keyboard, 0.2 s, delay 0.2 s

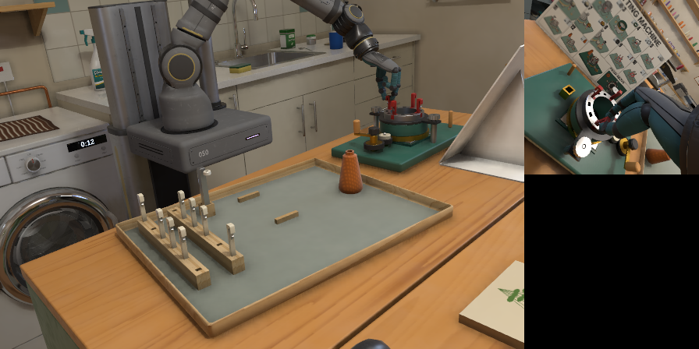R 293 276 1185, 2 100 -2, 66 -3 -75, 3, tips 13 29 105, 13 50 106, 5 38 54. Base. Camera 1264, -3 36 93, 100 9 0

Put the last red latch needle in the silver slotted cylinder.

> z8 thumb 0 -5 0 index -1 5 0 middle 0 0 1
